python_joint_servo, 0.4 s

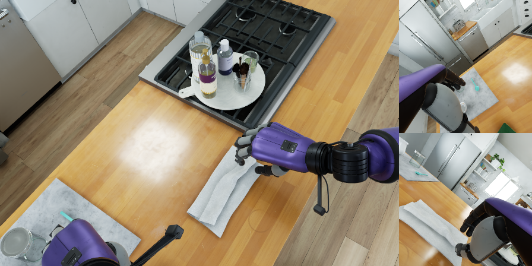R joints 30 48 -43 118 10 -61 52, 800 -341 82, 38 0 -93, 92 8 37, 39, tips 26 49 218, 37 114 219, 7 114 219, -22 115 213, -49 118 192. L joints 65 12 -38 88 26 -102 38, 906 142 312, 0 0 -100, -100 0 0, 168, tips 26 18 216, 37 -182 218, 7 -183 219, -22 -184 213, -49 -181 180. Torso joints 604. Camera 615 90 1060, 35 -38 -85, -82 -57 -9
right.servo_j([0.529, 0.844, -0.755, 2.061, 0.175, -1.072, 0.914])
right.gripper.move(0.039)
right.move_thumb(0.026, 0.049, 0.218)
right.move_index(0.037, 0.114, 0.219)
right.move_middle(0.007, 0.114, 0.219)
right.move_ring(-0.022, 0.115, 0.213)
right.move_little(-0.049, 0.118, 0.192)
left.servo_j([1.135, 0.211, -0.671, 1.537, 0.451, -1.780, 0.660])
left.gripper.move(0.168)
left.move_thumb(0.026, 0.018, 0.216)
left.move_index(0.037, -0.182, 0.218)
left.move_middle(0.007, -0.183, 0.219)
left.move_ring(-0.022, -0.184, 0.213)
left.move_little(-0.049, -0.181, 0.180)
torso.move(0.604)

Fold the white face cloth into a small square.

right.servo_j([0.775, 0.645, -0.804, 1.870, 0.419, -1.358, 0.804])
right.gripper.move(0.028)
right.move_thumb(0.026, 0.053, 0.218)
right.move_index(0.037, 0.108, 0.219)
right.move_middle(0.007, 0.109, 0.219)
right.move_ring(-0.022, 0.109, 0.213)
right.move_little(-0.048, 0.111, 0.192)
left.servo_j([1.135, 0.211, -0.671, 1.541, 0.450, -1.782, 0.662])
